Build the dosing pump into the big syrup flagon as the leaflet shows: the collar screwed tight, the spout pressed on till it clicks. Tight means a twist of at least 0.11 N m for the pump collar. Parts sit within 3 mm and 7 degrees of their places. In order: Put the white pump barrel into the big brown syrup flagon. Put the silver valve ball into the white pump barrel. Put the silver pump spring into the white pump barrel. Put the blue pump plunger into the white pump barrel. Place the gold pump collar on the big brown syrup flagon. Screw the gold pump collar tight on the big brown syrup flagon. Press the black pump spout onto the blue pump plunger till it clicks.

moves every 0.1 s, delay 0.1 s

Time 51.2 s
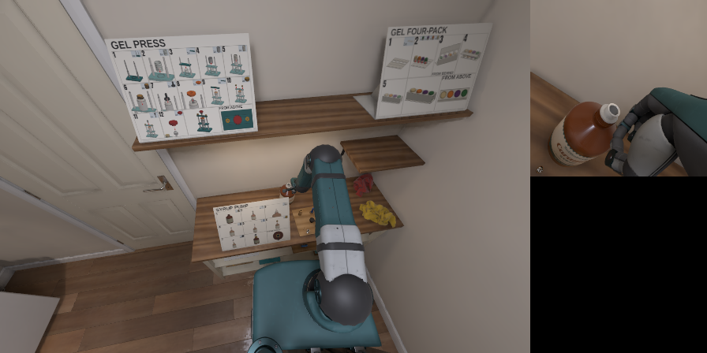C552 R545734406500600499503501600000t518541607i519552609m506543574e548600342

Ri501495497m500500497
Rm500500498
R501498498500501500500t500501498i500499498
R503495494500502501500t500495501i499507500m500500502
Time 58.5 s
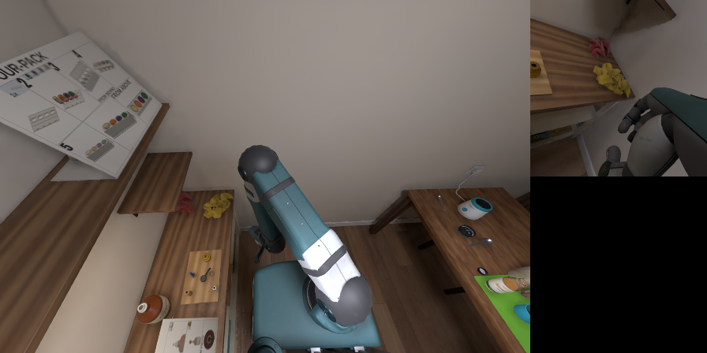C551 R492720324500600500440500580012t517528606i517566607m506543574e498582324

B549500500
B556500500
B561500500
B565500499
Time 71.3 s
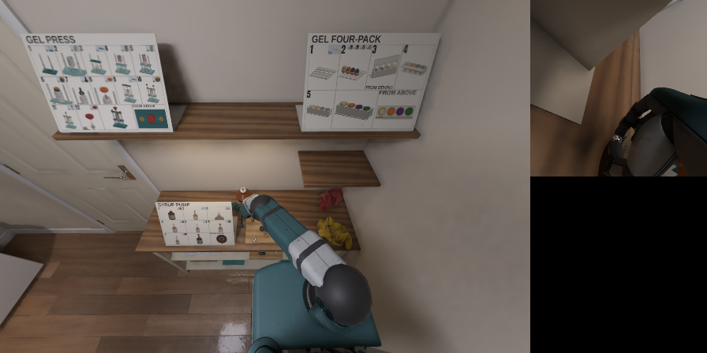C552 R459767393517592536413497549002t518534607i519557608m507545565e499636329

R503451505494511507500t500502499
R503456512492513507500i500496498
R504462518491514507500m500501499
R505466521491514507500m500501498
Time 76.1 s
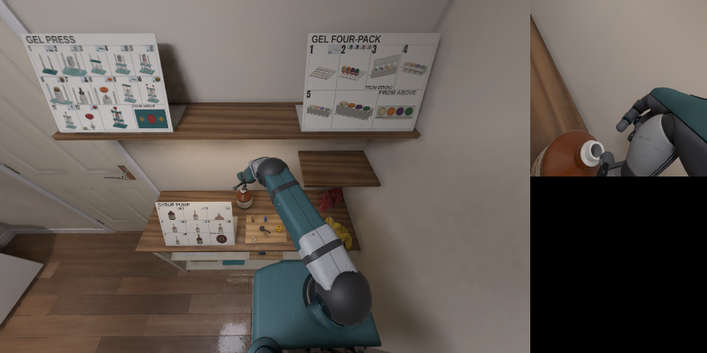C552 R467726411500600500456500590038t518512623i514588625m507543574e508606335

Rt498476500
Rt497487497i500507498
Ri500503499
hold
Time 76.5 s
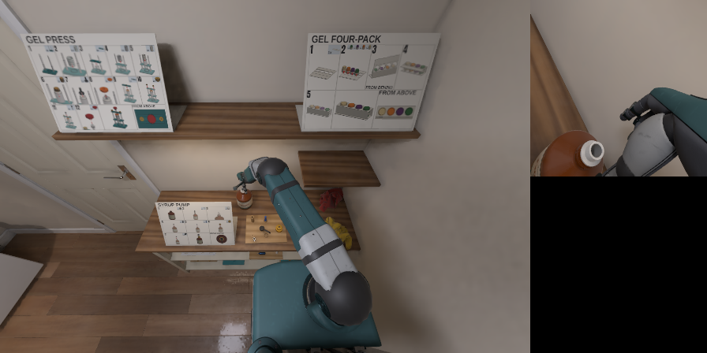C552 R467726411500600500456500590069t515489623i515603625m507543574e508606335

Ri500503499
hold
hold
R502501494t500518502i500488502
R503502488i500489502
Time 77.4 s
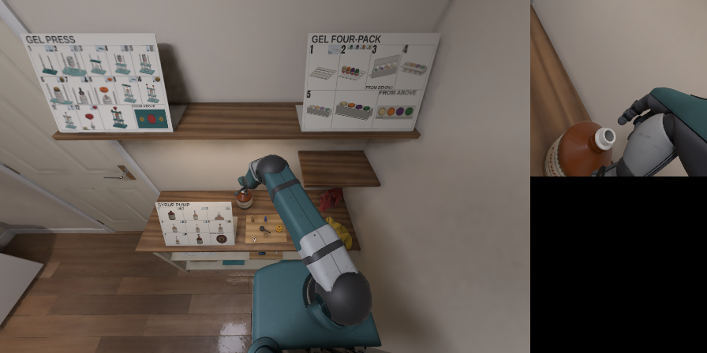C552 R470729400499600502455498589043t515508625i515589626m507543574e507601334

R512519450500498500500t500512500i500490500
R511524451499498500500t500509500i500489500
R512527453499498500500t500507500i500488500
R513527454499498499500t500502500i500494500
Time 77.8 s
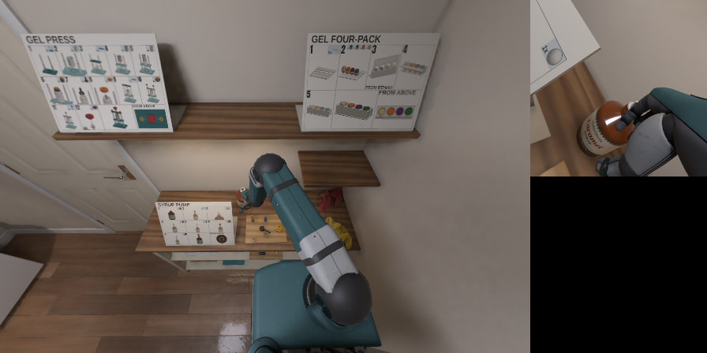C552 R475738379498600503452497588023t515522625i515576626m507543574e505602333

R514526452499497499500t500503500i500494500
R514526451499497499500t500503499i500494499
R514526453499498500500t500500499i500498500
R514527456499498500500t500501500i500499500
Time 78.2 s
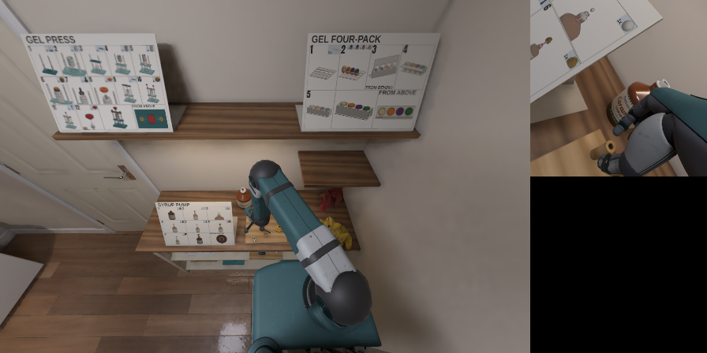C552 R482749358499600501449498586015t515526624i515568625m507543574e501610332

R511525462499497499500
R508522469499497499500
R505517481
R503512491
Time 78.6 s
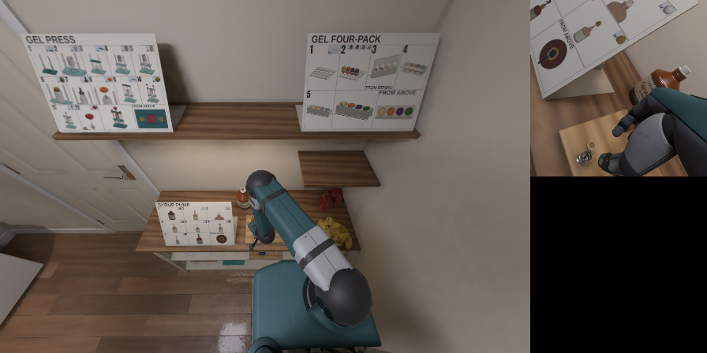C552 R486759343500600500445500584015t515526625i515569626m507543574e499620331

R501506497
R500502499
hold
hold
R499504501
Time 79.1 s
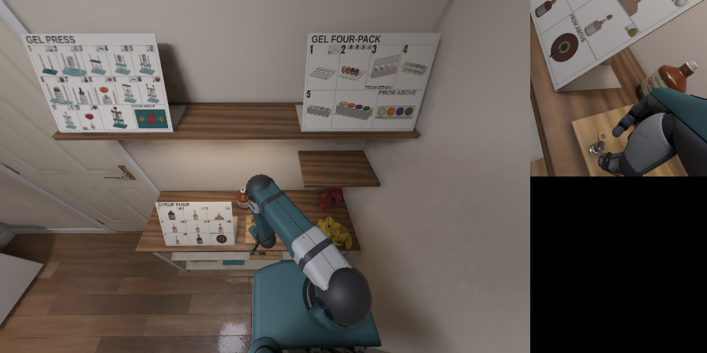C552 R487762342500600500445500584015t515526625i515569626m507543574e498621331

R499508502
R498511503
R498513503
R498513503
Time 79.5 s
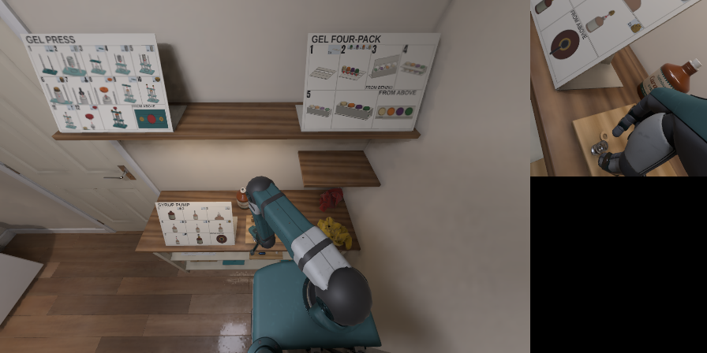C552 R486765343500600500445500584015t515526625i515569626m507543574e499626331

R499512502500500500500
R500510501
R500507500
R500504500
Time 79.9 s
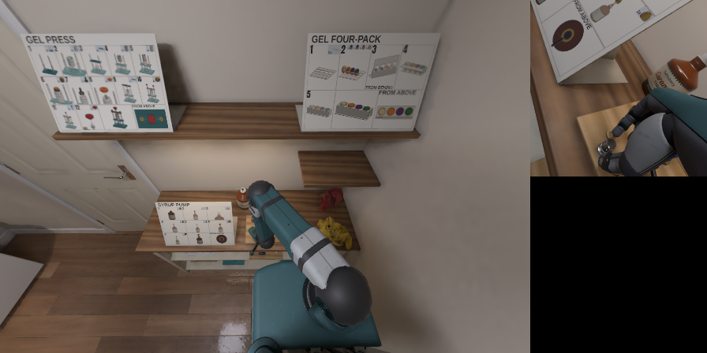C552 R486770343500600500445500584015t515526625i515569626m507543574e499630330

hold
hold
hold
Rt500505500i500494500
hold
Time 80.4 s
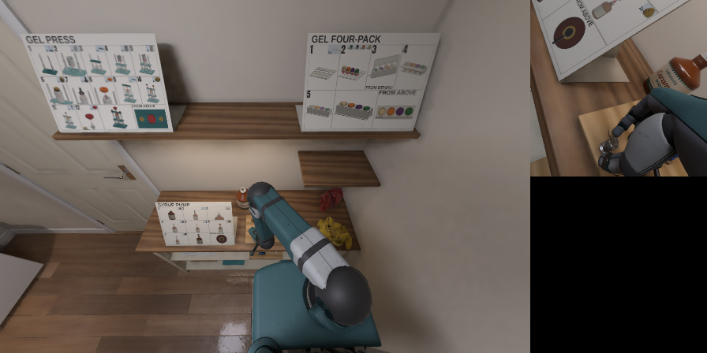C552 R486771343500600500445500584014t515526625i515568626m507543574e499630330

Rt500505500i500493500
Rt500505500i500493500
Rt500505500i501493500
Rt500505500i501493500
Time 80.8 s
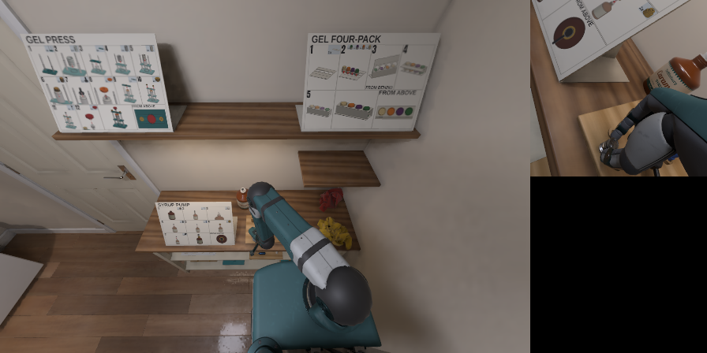C552 R486771343500600500445500584005t515532625i515560626m507543574e499630330

Rt500503499i501495498
Rt501507497i501492496m500500498
Rt501511496i502488495m500500497
Ri502490496
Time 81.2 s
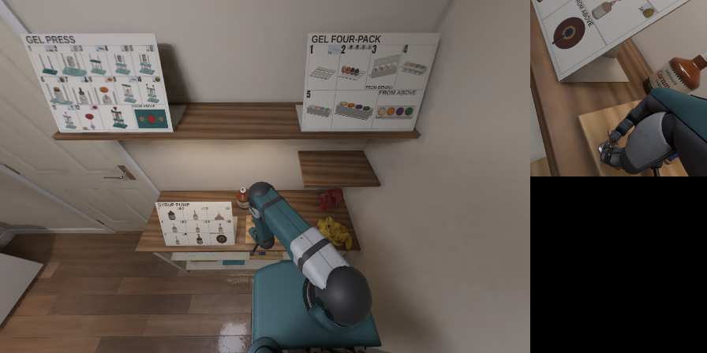C552 R486771343500600500445500584004t515532624i516558625m507544572e499630330

Rt501512497m500500497
R500497500t502511497m500500497
R500492501m500500497
R499484503
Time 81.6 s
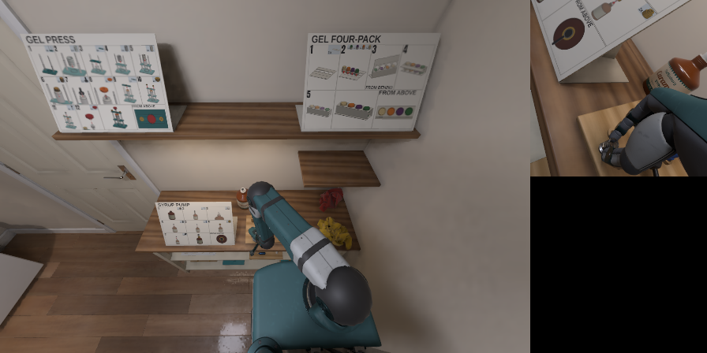C552 R486769344500600500445500584003t515533624i517558625m507544569e499629330

R497476505i501490497m500500497
R495471516500501500500
R493470531500503500500
R490470542500503500500m500500497
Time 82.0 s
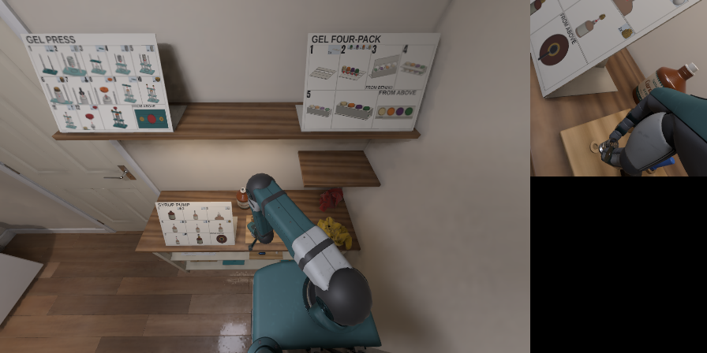C552 R484759349500600500446500584003t515533624i516558625m507544566e499620331

R487471546500503500500
R486472546500503500500
R487472546500502500500m500501498
R487473546500502500500
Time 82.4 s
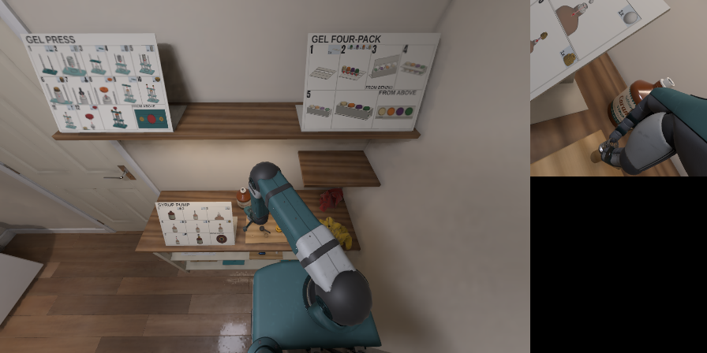C552 R477746371500600500451500587003t515533624i516558625m507544564e503606333

R486474545500502500500
R486474546500502500500
R488474547500502500500
R490475547500502500500
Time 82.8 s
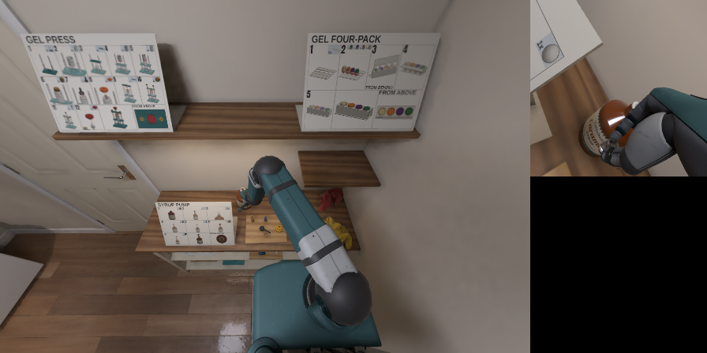C552 R472736388500600500453500588004t515533624i516558625m507545563e505602333

R490477546500502500500
R491481541
R492486531501501500500
R494493520
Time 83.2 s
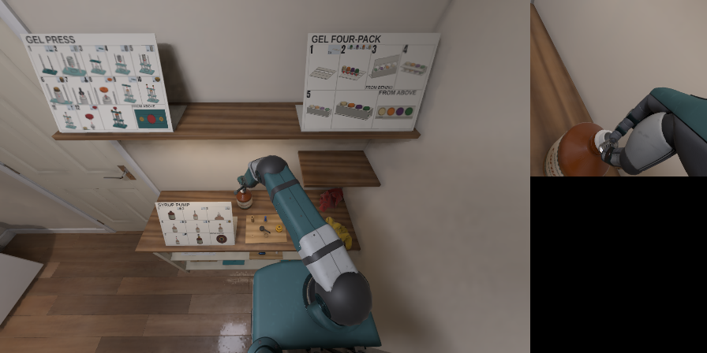C552 R467726408500600500455501589004t515533624i516558625m507545563e508604335

R498500510t503511497
R500503503
R500503501
R499503500
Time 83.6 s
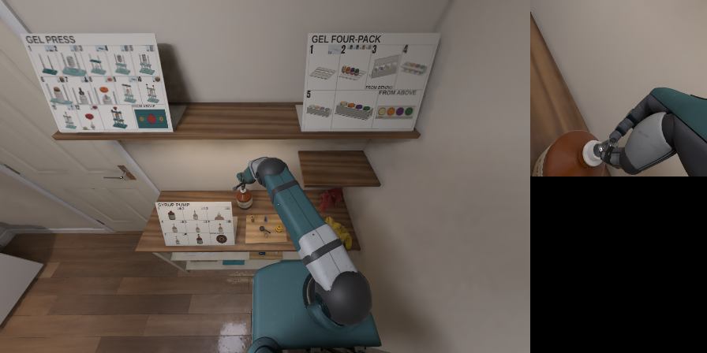C552 R466727410500600500455500590004t516533624i516558625m507545563e508607335

hold
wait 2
R501501499
R500502498
R500503498
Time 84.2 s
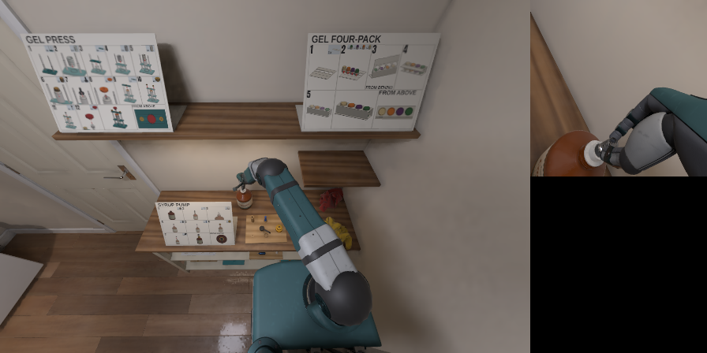C552 R466727410500600500455500589004t516533624i516558625m507545563e507607335

R500504499
R500504500
R500504500
R500505499
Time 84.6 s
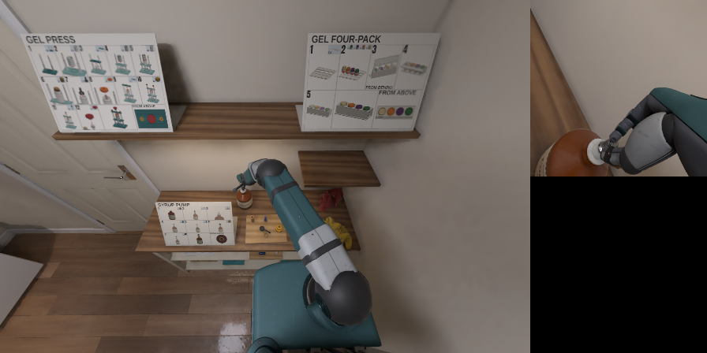C552 R466729410500600500455500589004t516533624i516558625m507545563e507608335

R500505499
R501503499
R501502500
hold
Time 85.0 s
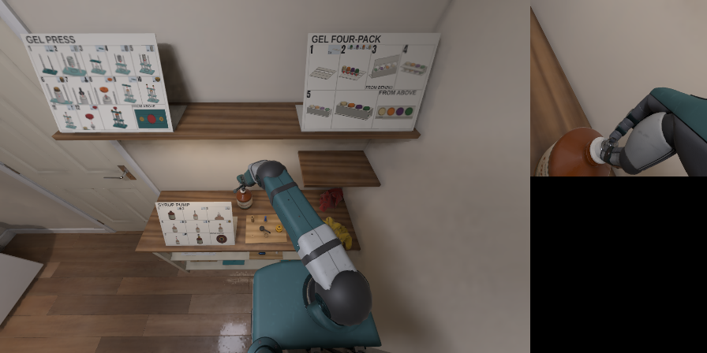C552 R466731410500600500455500589004t516533624i516558625m507545563e507610335

hold
hold
Rt501505499i501495499
Rt499500500i500499500
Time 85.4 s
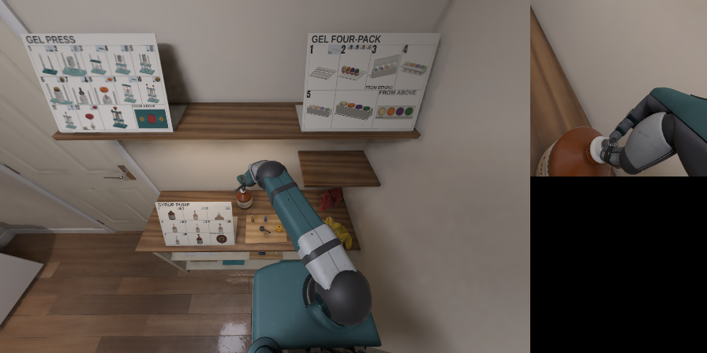C552 R466731410500600500455500589004t516533624i516559626m507545563e507610335

Rt500498500i500502500
Rt500496500i499504500
Rt500494499i499508499m500500502
Rt500494500m500497504
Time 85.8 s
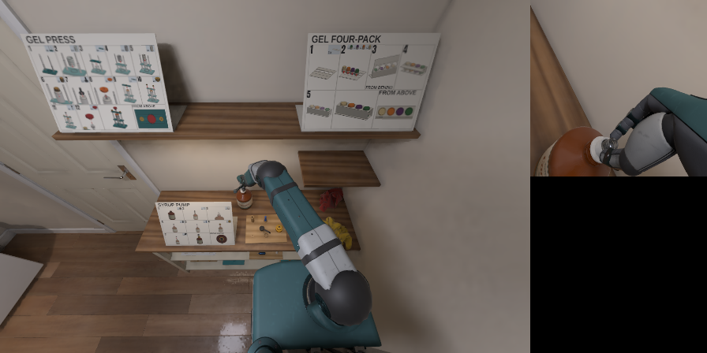C552 R466731410500600500455500589008t516530624i516561626m507545563e507610335

Rt500498500m500499507
Ri500501500m500499504
R500497500t499501500m500500503
R500493500m499501504
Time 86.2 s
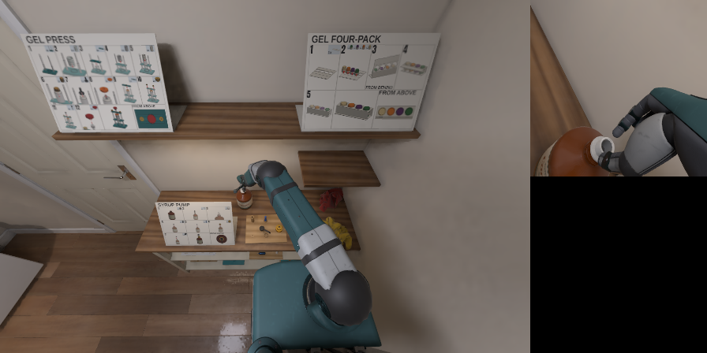C552 R466731410500600500455500589013t516527624i515567625m507543568e507610335

R501488499
R503483497m499501504
R509488492500501500500m500500502
R516499487m500500502
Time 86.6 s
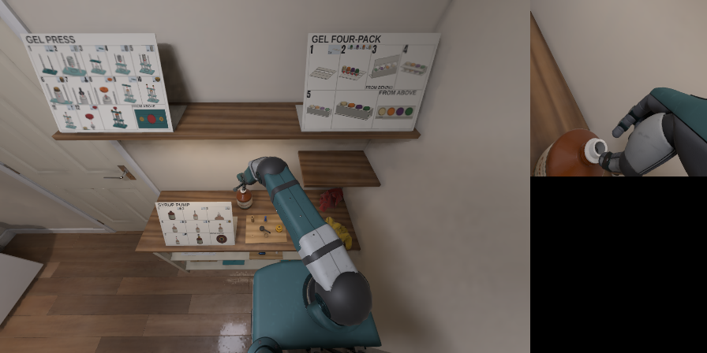C552 R468725408500600500456500590014t515527624i515567625m506544573e508603335

R522510481500502500500
R527517475499503500500
R529520470499503500500m500500501
R530522467500503500500
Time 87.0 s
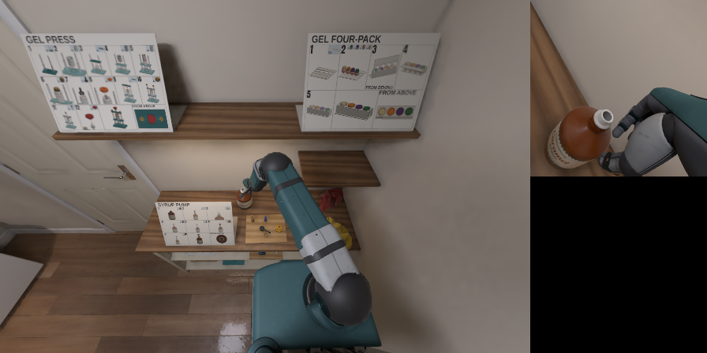C552 R479731398500600500459500591013t515527624i515567625m506544574e511601336

R531523466500503500500
R532525466500503500500
R532526467500503500500
R532527468499504500500
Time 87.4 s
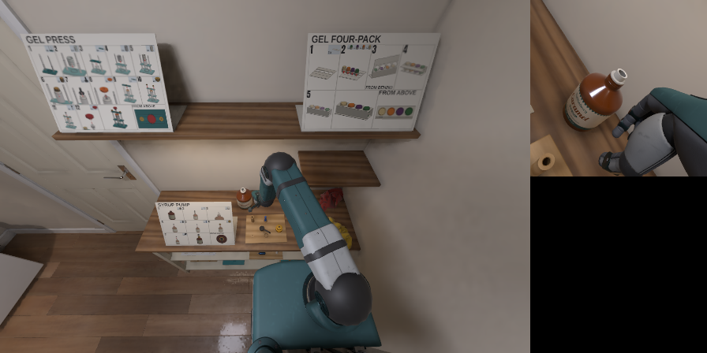C552 R490741385500600501463499593013t515527624i515567625m506543574e513602337

R528524471499504500500
R523520476500503500500
R517516484
R509513492500501500500
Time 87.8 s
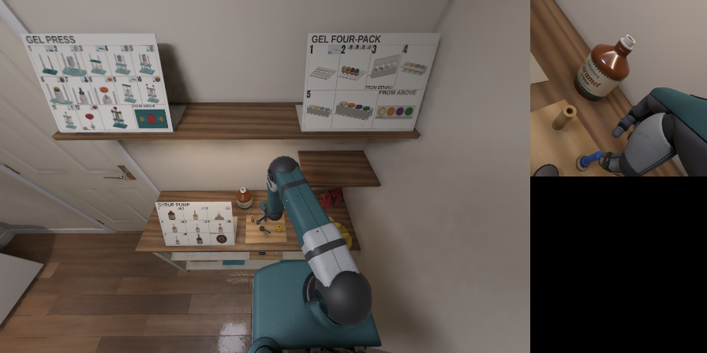C552 R502751373500600500468499595013t515527624i515567625m506543574e517610340

R504510497
hold
hold
hold
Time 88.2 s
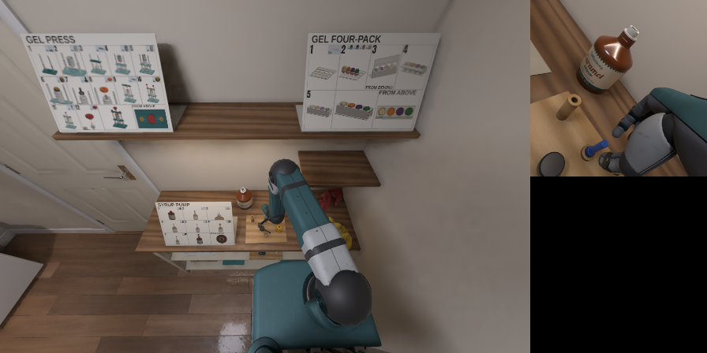C552 R503753372500600500468500595013t515527624i515567625m506543574e518613340

R500503503
R499508507
R499511508
R499512507500500500500
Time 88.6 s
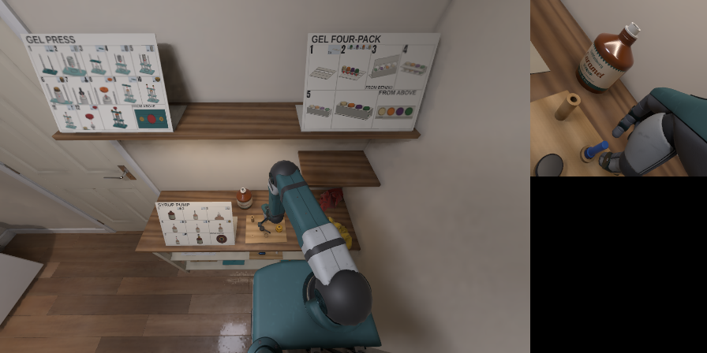C552 R503756374500600500469500595013t515527624i515567625m506543574e518615340

R499513504
R500513502
R500512500
R500509501
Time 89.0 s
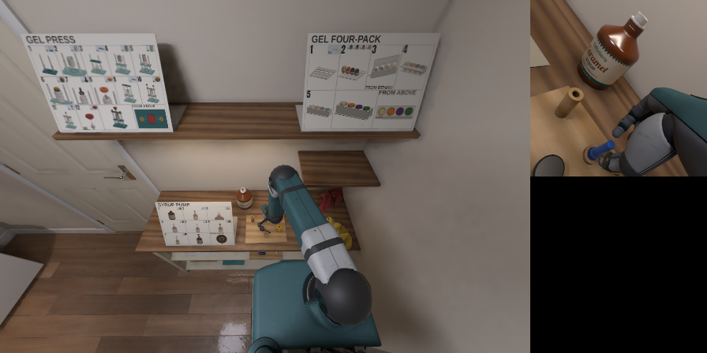C552 R502762376500600500469500595013t515527624i515567625m506543574e518621340

R500505500
hold
hold
Rt500505500i500496500
hold
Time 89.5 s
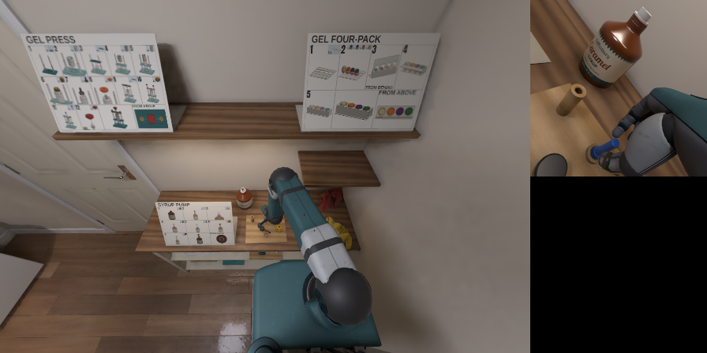C552 R502763376500600500469500595013t515527624i515567625m506543574e518623340

Ri500496500
Rt500504500i500495500
Rt500504500
Rt500504500i500495500
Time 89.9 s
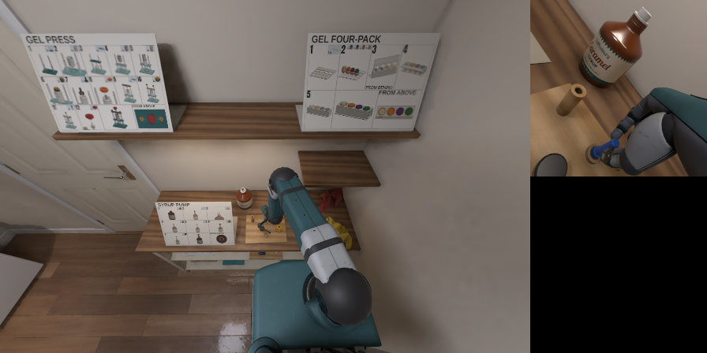C552 R502763376500600500469500595005t515532624i515562625m506544574e518623340

Rt500504500i501495500
Rt500504500i501495500
Rt500502499i500497499
Rt501506498i501494498m500500498
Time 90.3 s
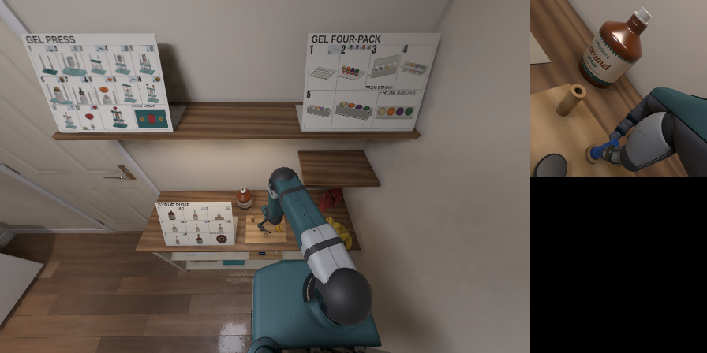C552 R502763376500600500469500595001t515535625i516558626m506544574e518623340

Rt501510496i501491496m500500497
hold
Rt501511497i502490497m500500497
Rm500500497
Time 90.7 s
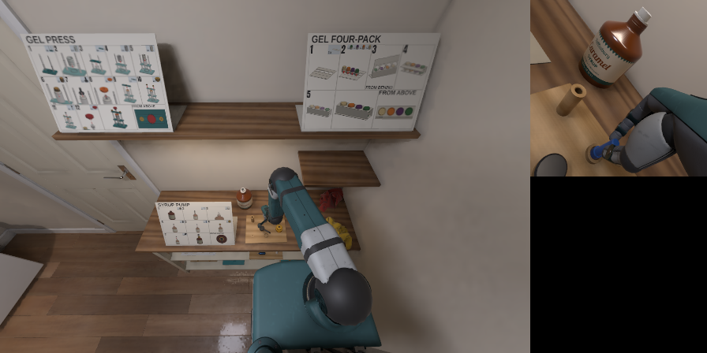C552 R502763376500600500469500595000t515536624i516558625m506544571e518623340

Rm500500497
Rm500500497
hold
Rm500500497
R500495500
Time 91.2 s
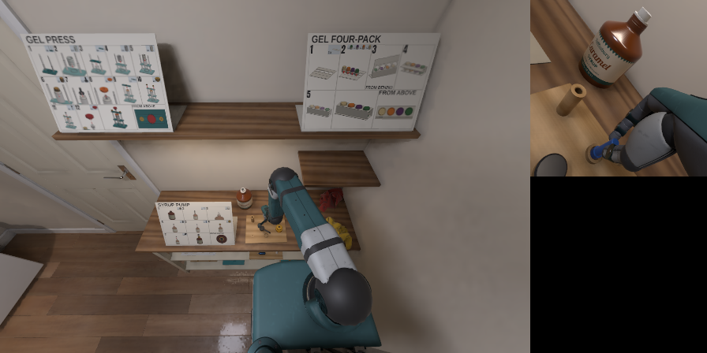C552 R502763376500600500469500595000t515536624i517558626m506544568e518623340

R500489501m500500497
R499479502
R496471503m500501497
R487466512500498500500
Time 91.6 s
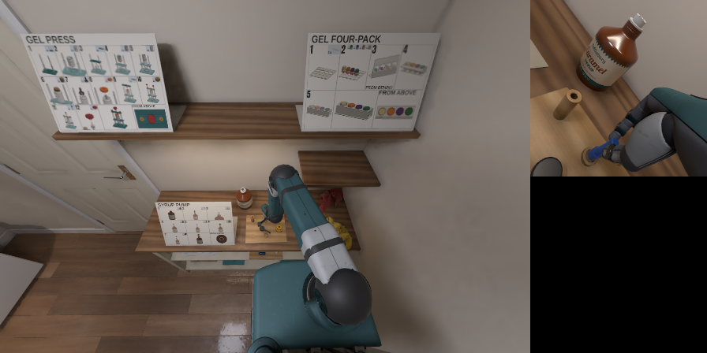C552 R502757376500600500469500595000t515536624i517558626m506544565e518614340

R478464521499496499500
R471464526499496500500
R468465527500496500500
R468466528500496500500
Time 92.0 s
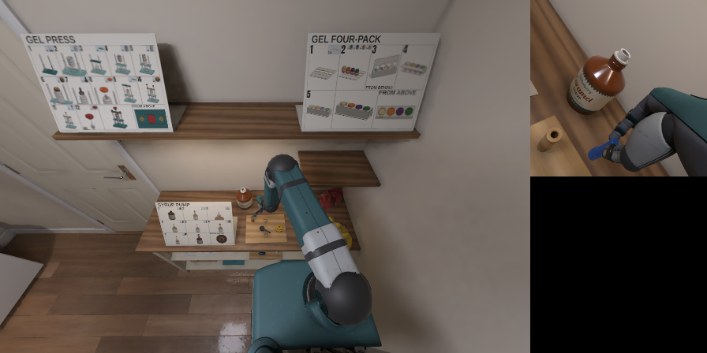C552 R492741385500600500464500593000t515536624i517558626m506545563e514602337

R468467529500496500500
R469467529500497500500
R469467529500497500500
R470470529500497500500
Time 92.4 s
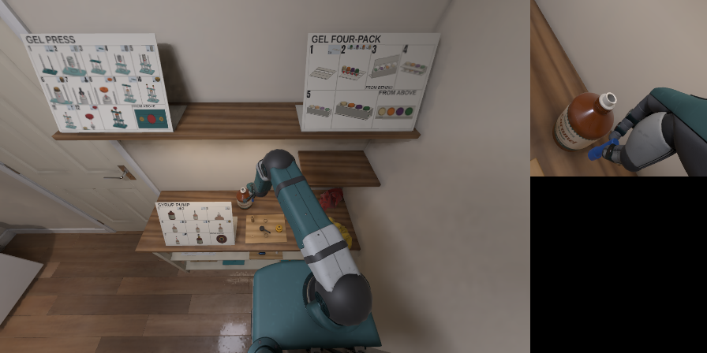C552 R480729396500600500459500591000t515536624i517558626m506545563e511597335

R472476526500497500500
R477484521
R483492516501499501500t502510497
R491499509
